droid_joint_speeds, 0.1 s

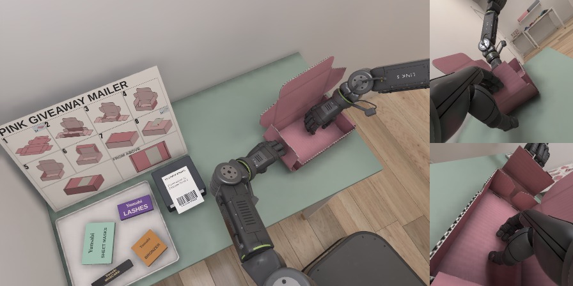R joints 82 17 -123 58 -31 35 108, 571 -40 795, -5 2 -100, 20 98 1, 29, tips 13 18 105, 18 60 106, 3 60 105, -10 61 102, -23 62 92. L joints 55 40 -68 58 137 -67 -96, 558 172 859, 2 -46 -89, -5 88 -46, 58, tips 12 -4 104, 18 -74 105, 3 -75 105, -11 -75 102, -23 -77 91. Torso joints 729. Base. Camera 372 501 1738, 34 -24 -91, -58 -81 0

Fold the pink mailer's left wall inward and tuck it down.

[0.00, 0.00, 0.00, 0.00, 0.00, 0.00, 0.00, 0.62, 0.000, 0.000, 0.000, 0.000, 0.000, 0.000, 0.000, 0.000, 0.000, 0.000, 0.000, 0.000, 0.000, 0.000, 0.000, -0.10, -0.23, 0.11, -0.10, 0.08, 0.05, -0.04, 0.27, 0.000, 0.000, 0.000, 0.000, 0.000, 0.000, 0.000, 0.000, 0.000, 0.000, 0.000, 0.000, 0.000, 0.000, 0.000, 0.000, 0.000, 0.000, 0.00]
